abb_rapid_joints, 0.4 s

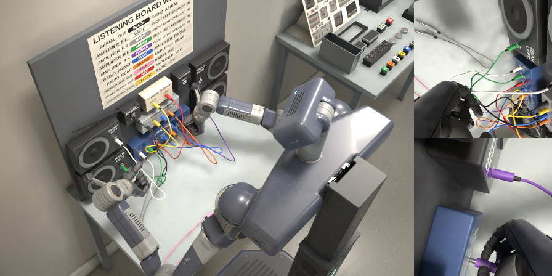R joints 21 49 -58 69 37 -77 143, 625 -76 97, 46 67 -59, -5 -64 -77, 1, tips 15 35 106, 19 57 109, 7 45 62, -10 43 55, -22 42 50. L joints 71 52 -57 94 95 -93 120, 478 225 288, 29 -95 -5, -4 -6 100, 12, tips 18 -28 106, 18 -67 108, 7 -44 74, -10 -40 66, -21 -39 59. Torso joints 571. Base. Camera -272 718 1571, 42 -45 -79, -71 -70 2
T_ROB_R: MoveAbsJ [20.8,48.8,-57.6,68.8,37.1,-76.6,143.1], vmax, fine, tool0;
T_ROB_R: g_MoveTo 1.0;
T_ROB_R: Set_thumb [14.8,34.9,105.8];
T_ROB_R: Set_index [18.6,56.6,108.5];
T_ROB_R: Set_middle [6.6,45.3,62.3];
T_ROB_R: Set_ring [-9.8,43.0,55.3];
T_ROB_R: Set_little [-22.0,42.4,50.4];
T_ROB_L: MoveAbsJ [70.6,52.0,-57.3,94.4,94.7,-93.4,120.4], vmax, fine, tool0;
T_ROB_L: g_MoveTo 12.4;
T_ROB_L: Set_thumb [17.7,-27.7,106.1];
T_ROB_L: Set_index [17.7,-66.7,107.9];
T_ROB_L: Set_middle [6.6,-43.6,74.1];
T_ROB_L: Set_ring [-9.6,-39.9,65.7];
T_ROB_L: Set_little [-21.2,-38.8,59.3];
Set_torso [571.0];
Set_base [0.0,0.0,0.0];

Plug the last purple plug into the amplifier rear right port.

T_ROB_R: MoveAbsJ [19.8,49.9,-56.9,66.7,37.5,-75.6,142.4], vmax, fine, tool0;
T_ROB_R: g_MoveTo 0.0;
T_ROB_R: Set_thumb [20.9,52.8,95.7];
T_ROB_R: Set_index [22.9,37.8,95.7];
T_ROB_R: Set_middle [6.6,44.5,62.9];
T_ROB_R: Set_ring [-10.0,43.0,55.3];
T_ROB_R: Set_little [-21.4,41.6,50.8];
T_ROB_L: MoveAbsJ [70.6,52.0,-57.3,94.4,94.6,-93.4,120.4], vmax, fine, tool0;
T_ROB_L: g_MoveTo 12.1;
T_ROB_L: Set_thumb [17.6,-28.1,106.0];
T_ROB_L: Set_index [18.0,-66.8,107.1];
T_ROB_L: Set_middle [6.7,-43.6,74.2];
T_ROB_L: Set_ring [-9.6,-39.8,65.6];
T_ROB_L: Set_little [-21.0,-38.7,59.3];
Set_base [0.1,0.0,0.0];
